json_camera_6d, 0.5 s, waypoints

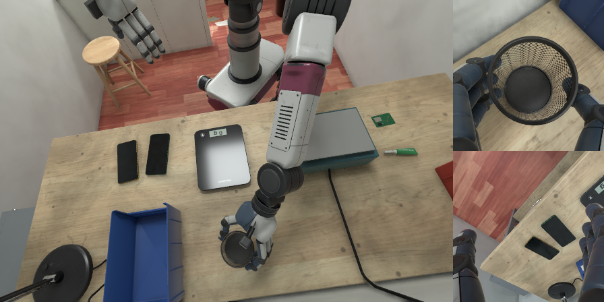R -247 -297 566, 10 40 91, 79 53 -32, 126, tips 0 -75 145, 23 74 147, 0 74 147, -23 74 147. L 34 247 527, -33 83 46, -81 -49 31, 79, tips 0 51 145, 23 -40 147, 0 -45 146, -23 -40 147. Camera 649, -10 -40 -91
{"right": {"position": [-0.247, -0.297, 0.566], "rotation": [0.606, -0.750, 0.264, 0.789, 0.525, -0.318], "gripper": 0.126, "thumb": [0.000, -0.075, 0.145], "index": [0.023, 0.074, 0.147], "middle": [0.000, 0.074, 0.147], "ring": [-0.023, 0.074, 0.147]}, "left": {"position": [0.034, 0.247, 0.527], "rotation": [-0.481, 0.275, -0.833, -0.814, -0.492, 0.308], "gripper": 0.079, "thumb": [0.000, 0.051, 0.145], "index": [0.023, -0.040, 0.147], "middle": [0.000, -0.045, 0.146], "ring": [-0.023, -0.040, 0.147]}}

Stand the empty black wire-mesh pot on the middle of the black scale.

{"right": {"position": [-0.247, -0.297, 0.566], "rotation": [0.606, -0.750, 0.264, 0.789, 0.525, -0.318], "gripper": 0.126, "thumb": [0.000, -0.075, 0.145], "index": [0.023, 0.074, 0.147], "middle": [0.000, 0.074, 0.147], "ring": [-0.023, 0.074, 0.147]}, "left": {"position": [0.031, 0.238, 0.512], "rotation": [-0.481, 0.275, -0.833, -0.814, -0.492, 0.308], "gripper": 0.059, "thumb": [0.000, 0.034, 0.144], "index": [0.023, -0.033, 0.146], "middle": [0.000, -0.036, 0.147], "ring": [-0.023, -0.034, 0.146]}}
